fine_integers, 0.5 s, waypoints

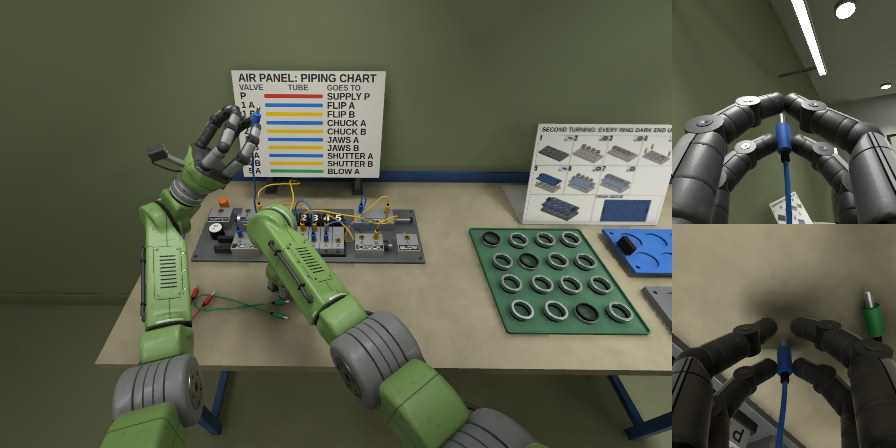R 579 110 37, 13 -5 -99, -77 63 -13, 9, tips 19 -12 147, 18 13 147, -18 14 147, -18 -13 147. L 611 155 472, 23 -68 69, -93 -37 -6, 0, tips 18 6 146, 18 -6 146, -18 -12 146, -18 13 146. Base. Head 0 46. Camera 115 2 741, 70 0 -72, 0 -100 0
57853,11019,3692,-13026,27489,-1576,871,1860,-1199,14666,1842,1271,14672,-1842,1357,14667,-1842,-1347,14672,61114,15452,47240,7396,-5865,18550,0,1830,600,14582,1842,-646,14585,-1842,-1154,14648,-1842,1286,14646,0,0,0,5,7979

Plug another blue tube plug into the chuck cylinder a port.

57877,10994,3693,-13027,27494,-1578,0,1861,-363,14480,1842,299,14397,-1842,450,14461,-1842,-442,14466,61113,15444,47248,7396,-5867,18550,51,1830,256,14423,1842,-188,14398,-1842,-445,14402,-1842,540,14365,-1,0,-3,5,7986
